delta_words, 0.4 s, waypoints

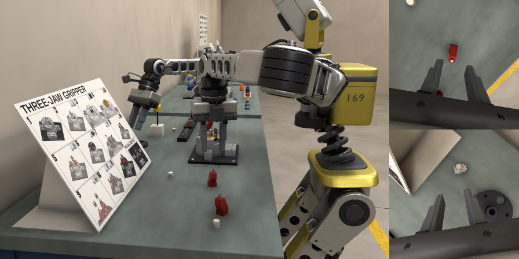R -201 301 1177, -32 89 -34, -72 1 70, 32. L 47 288 899, 0 100 0, 99 0 17, 36. Base. Camera 1257, 0 26 97, 100 0 0

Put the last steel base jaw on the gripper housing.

R left 44 down 33 near 23 tipaway 0 L right 0 B500500500
